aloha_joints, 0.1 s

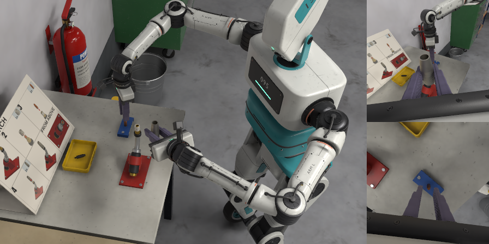R joints 93 51 -105 81 -86 77 -149, 528 -340 82, 1 0 -100, -2 -100 0, 28. L joints 80 37 -76 92 124 -44 -47, 523 -47 287, 9 -90 -42, -99 -10 0, 26. Torso joints 374. Base. Camera 915 984 1516, -30 -61 -73, -91 41 3
[1.395, 0.647, -1.331, 1.603, 2.165, -0.776, -0.816, 0.20, 1.621, 0.885, -1.834, 1.417, -1.507, 1.345, -2.599, 0.22, 0.374, 0.000, 0.000, 0.000]

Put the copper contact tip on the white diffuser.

[1.396, 0.648, -1.331, 1.604, 2.165, -0.776, -0.814, 0.00, 1.620, 0.875, -1.836, 1.405, -1.502, 1.358, -2.603, 0.22, 0.374, 0.000, 0.000, 0.000]
